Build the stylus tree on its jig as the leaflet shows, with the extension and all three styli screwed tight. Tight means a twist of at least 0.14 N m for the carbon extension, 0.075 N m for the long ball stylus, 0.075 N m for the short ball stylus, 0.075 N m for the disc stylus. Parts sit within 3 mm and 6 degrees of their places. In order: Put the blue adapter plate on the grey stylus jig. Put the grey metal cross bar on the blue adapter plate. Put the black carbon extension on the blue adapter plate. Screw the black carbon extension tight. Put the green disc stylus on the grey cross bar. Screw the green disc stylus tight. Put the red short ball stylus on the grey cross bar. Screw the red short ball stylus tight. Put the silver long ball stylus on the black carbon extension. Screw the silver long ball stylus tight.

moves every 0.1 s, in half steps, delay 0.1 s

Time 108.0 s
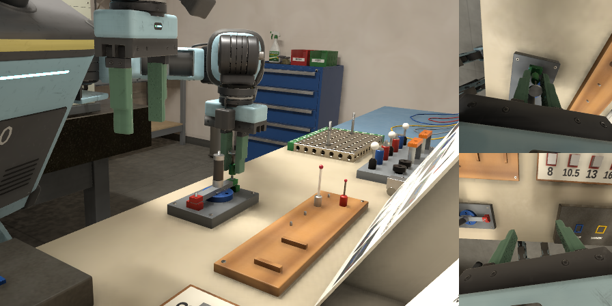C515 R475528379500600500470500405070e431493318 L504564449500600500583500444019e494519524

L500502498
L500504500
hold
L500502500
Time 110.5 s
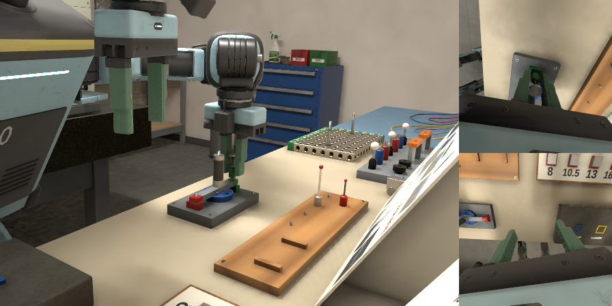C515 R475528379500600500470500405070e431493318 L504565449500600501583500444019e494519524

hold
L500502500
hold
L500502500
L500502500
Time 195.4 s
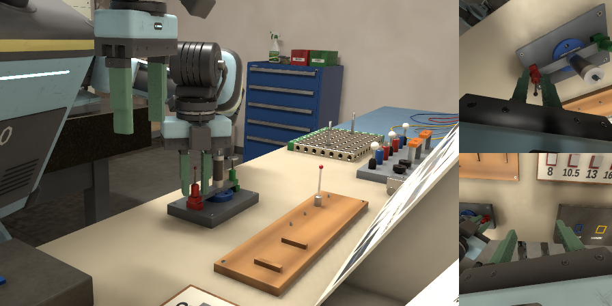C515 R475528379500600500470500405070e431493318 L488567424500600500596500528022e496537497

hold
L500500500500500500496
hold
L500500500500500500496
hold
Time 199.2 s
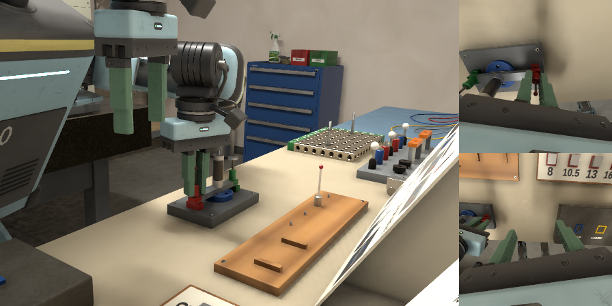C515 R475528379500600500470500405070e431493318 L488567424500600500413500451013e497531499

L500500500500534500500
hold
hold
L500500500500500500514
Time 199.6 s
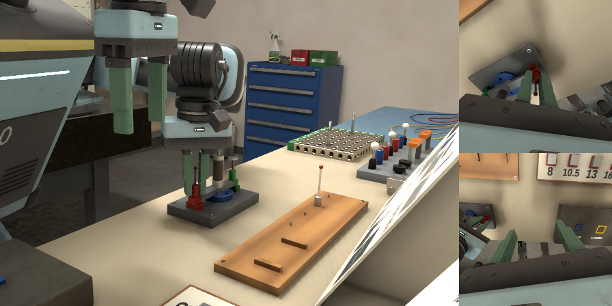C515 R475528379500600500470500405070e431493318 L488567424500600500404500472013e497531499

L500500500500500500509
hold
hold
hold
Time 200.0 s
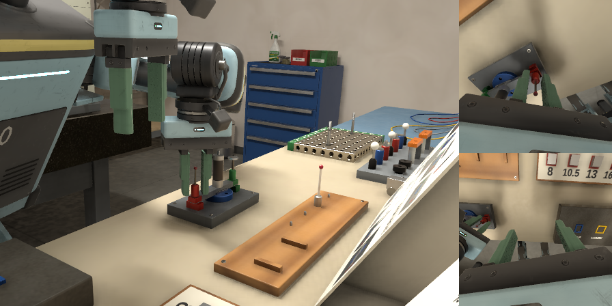C515 R475528379500600500470500405070e431493318 L488567424500600500404500472022e497531499

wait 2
L500500500500482500500
L500500500500442500500
L500500500500412500500
L500500500500402500500
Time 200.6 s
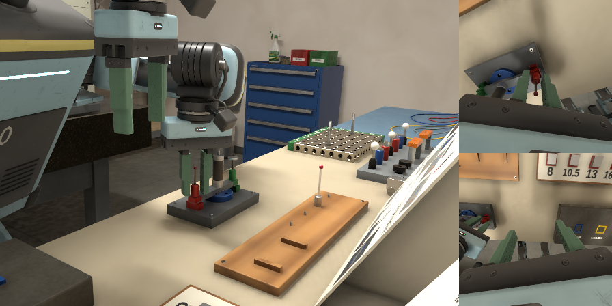C515 R475528379500600500470500405070e431493318 L488567424500600500416500446022e497532498

L500500500500400500500
L500500498500400500500
L500500498500400500500
L500500500500400500500
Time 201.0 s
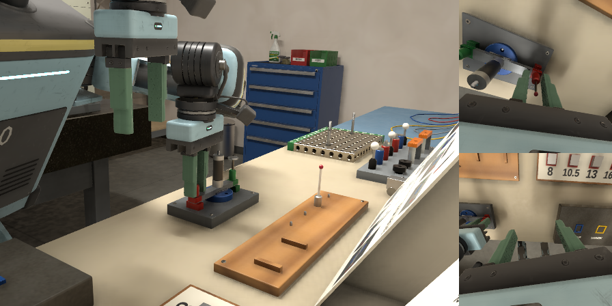C515 R475528379500600500470500405070e431493318 L488567424500600500474500403022e497534498

L500500500500400500500
L500500500500400500500
L500500500500398500500
L500502500500400500500
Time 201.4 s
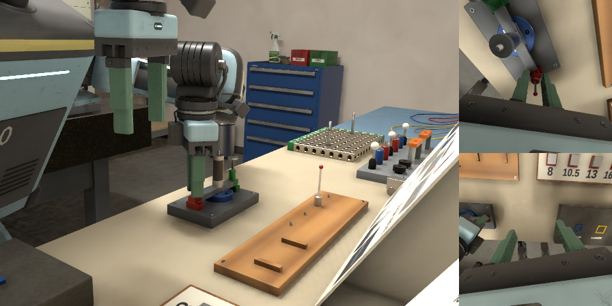C515 R475528379500600500470500405070e431493318 L488567424500600500547500412022e496537497

L500500500500402500500
L500500500500400500500
L500500500500400500500
L500500500500398500500
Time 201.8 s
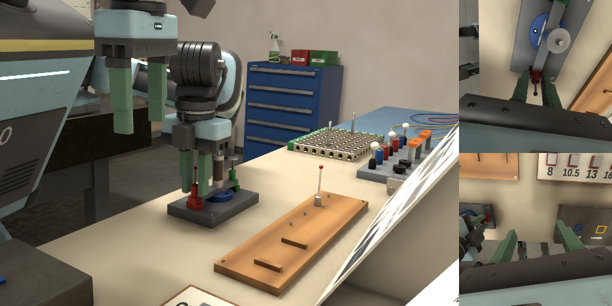C515 R475528379500600500470500405070e431493318 L488567424501600500594499467022e495540496

L500500500500400500500
L500502500500426500500
L500500500500466500500
hold
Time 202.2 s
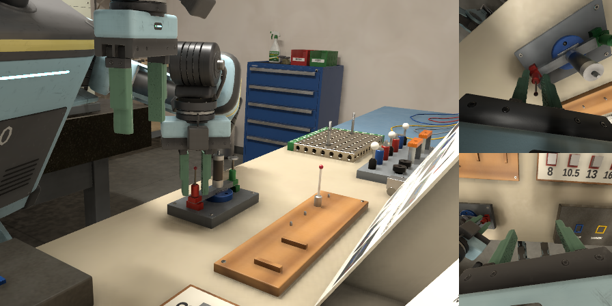C515 R475528379500600500470500405070e431493318 L488567424501600500596499527022e494543495

hold
L502500502
hold
L500500500
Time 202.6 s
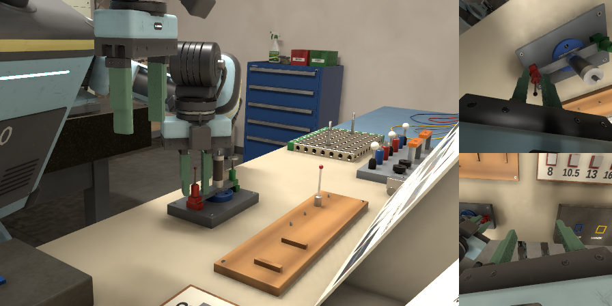C515 R475528379500600500470500405070e431493318 L488567425501600500596499528022e494542495

hold
L500500500500500500496
hold
L500500500500500500496
L500500500500500500496
hold
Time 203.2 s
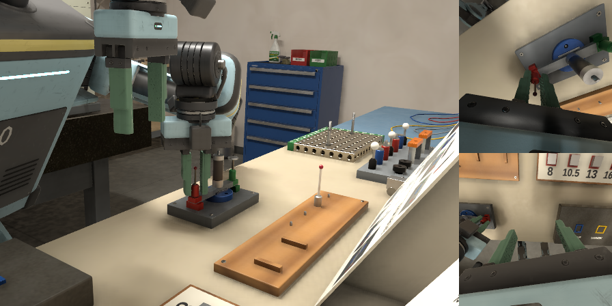C515 R475528379500600500470500405070e431493318 L488567425501600500596499528014e494542495

L500500500500500500496
hold
L500500500500500500496
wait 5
L500500500500508500500
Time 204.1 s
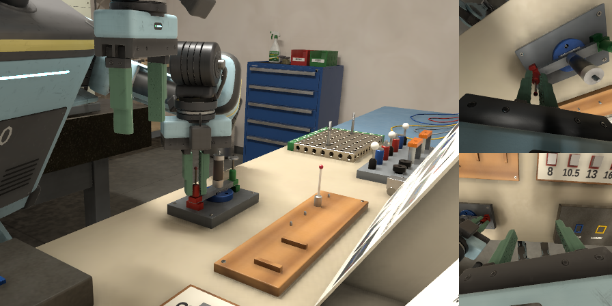C515 R475528379500600500470500405070e431493318 L488567425501600500596499528013e494542495

L500500500500536500500
L500500500500564500500
L500500500500578500500
L500500500500580500500
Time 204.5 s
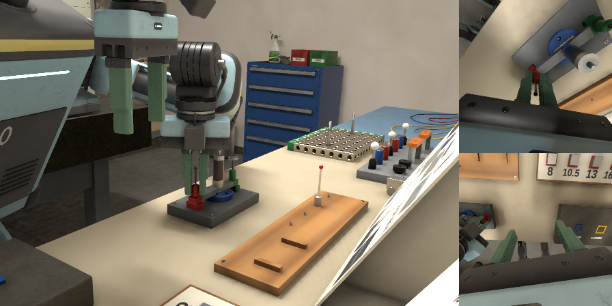C515 R475528379500600500470500405070e431493318 L488567425501600500599499488013e495541496

L500500500500580500500
L500500498502580500500
L500500498500580500500
L500500498500580500500
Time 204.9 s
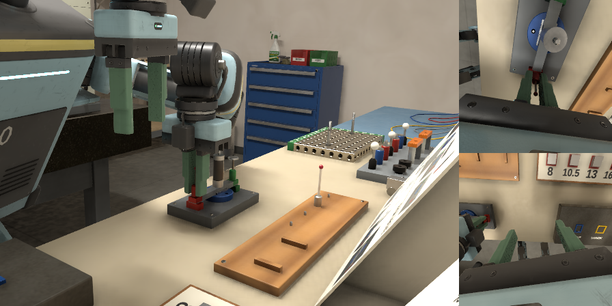C515 R475528379500600500470500405070e431493318 L488567424500600500576500435013e495539496

L500500500500580500500
L500500500500580500500
L500500500500580500500
L500500500500580500500
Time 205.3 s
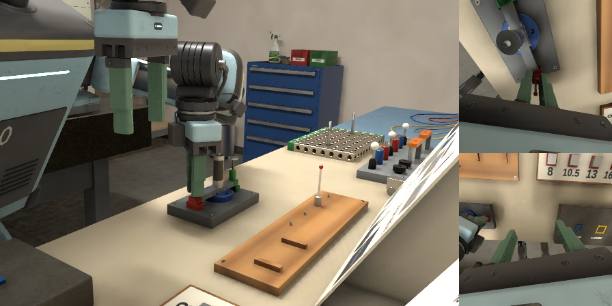C515 R475528379500600500470500405070e431493318 L488567424500600500525500403013e496537497

L500500500500580500500
L500500500500580500500
L500500500500580500500
L498500500500580500500
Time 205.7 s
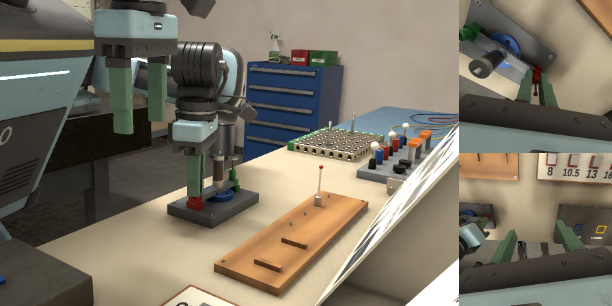C515 R475528379500600500470500405070e431493318 L488567424500600500473500404013e496536497

L498500500500580500500
L500500500500580500500
L500500498500580500500
L500500498500580500500
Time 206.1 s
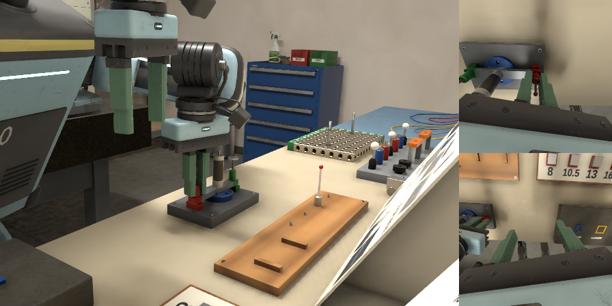C515 R475528379500600500470500405070e431493318 L488567424500600500419500441013e497534498

L500500500500572500500
L500500500500544500500
hold
L500500500500502500500
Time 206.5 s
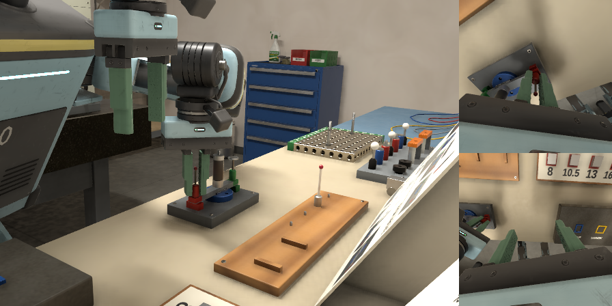C515 R475528379500600500470500405070e431493318 L488567424500600500404500472013e497533498

hold
L500500500500500500515
L500500500500500500509
hold
hold
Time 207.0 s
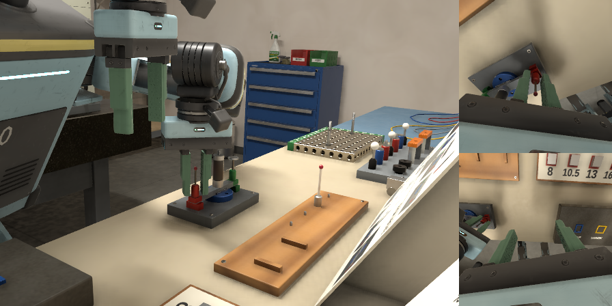C515 R475528379500600500470500405070e431493318 L488567424500600500404500472022e497533498

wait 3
L500500500500490500500
L500500500500454500500
L500500500500418500500
L500500500500402500500
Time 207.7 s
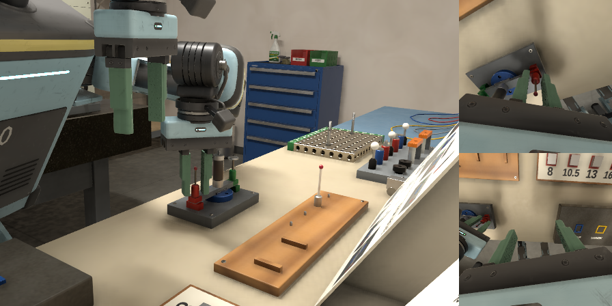C515 R475528379500600500470500405070e431493318 L488567424500600500413500451022e497534498

L500500500500400500500
L500500500500400500500
L498500500500400500500
L498500500500400500500
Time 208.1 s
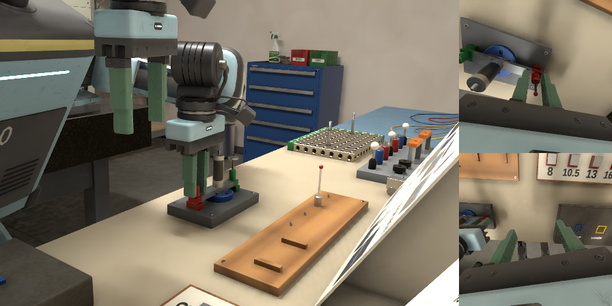C515 R475528379500600500470500405070e431493318 L488567424500600499469499405022e496537497

L500500500500400500500
L502500500500400500500
L502502500500400500500
L500502500500400500500
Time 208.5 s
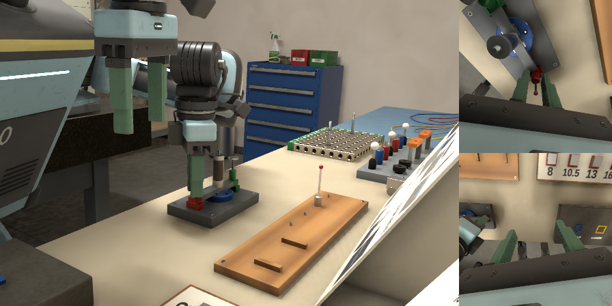C515 R475528379500600500470500405070e431493318 L488567424500600499543499410022e495540496

L500500500500402500500
L500500502500402500500
L500500500500400500500
L500500500500398500500
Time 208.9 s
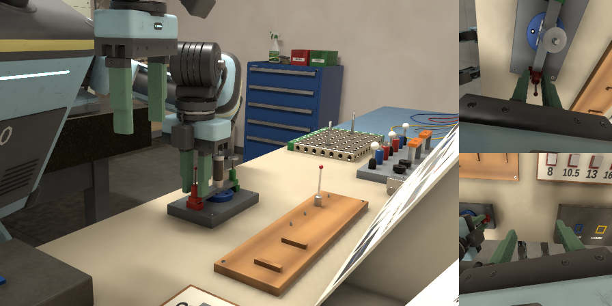C515 R475528379500600500470500405070e431493318 L488567425501600500588499453022e494542496

L500500500500400500500
L500500500500416500500
L500500500500454500500
hold
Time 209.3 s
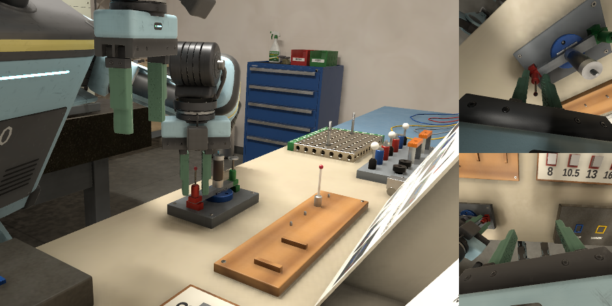C515 R475528379500600500470500405070e431493318 L488567424501600500596499526022e494544494

hold
hold
hold
L500500500500500500496
hold
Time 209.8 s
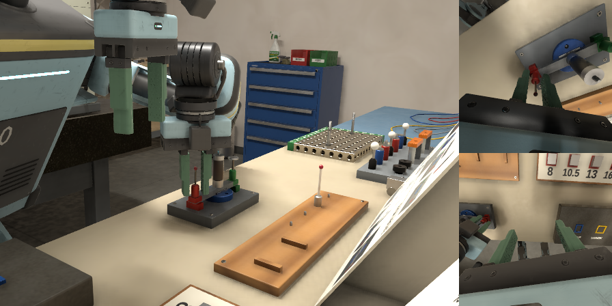C515 R475528379500600500470500405070e431493318 L488567424501600500596499528022e494544494

L500500500500500500496
hold
L500500500500500500496
hold
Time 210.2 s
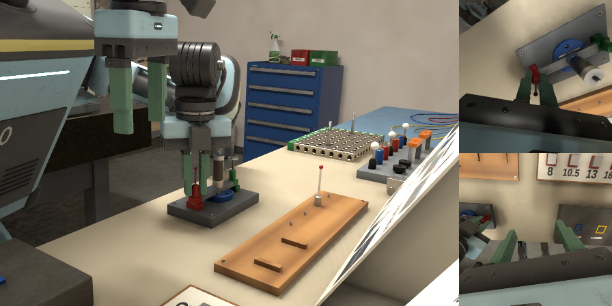C515 R475528379500600500470500405070e431493318 L488567424501600500596499528014e494544494

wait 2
L500500500500500500497
L500500500500500500497
L500500500500500500497
L500500500500500500497
L500500500500500500497
L500500500500500500497
L500500500500500500497
L500500500500502500497
L500500500500528500497
L500500500500558500497
L500500500500576500497
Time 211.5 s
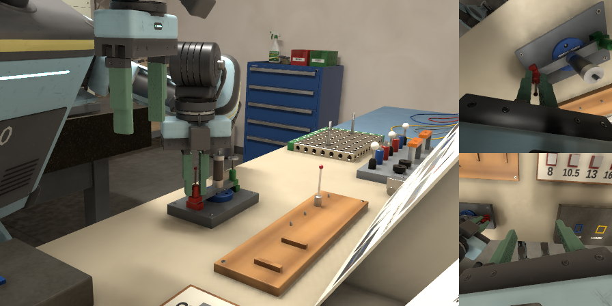C515 R475528379500600500470500405070e431493318 L488567424501600500599499514013e494543495

L500500500500580500497
L500500500502580500497
L500500500502578500506
L500500500500580500500
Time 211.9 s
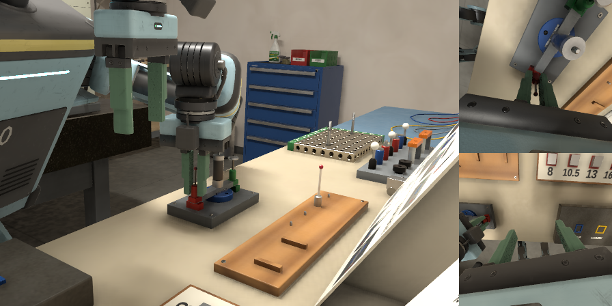C515 R475528379500600500470500405070e431493318 L488567424501600500593499463013e495541495

L500500500500580500500
L500500500500580500500
L500500500500580500500
L500500500500580500500
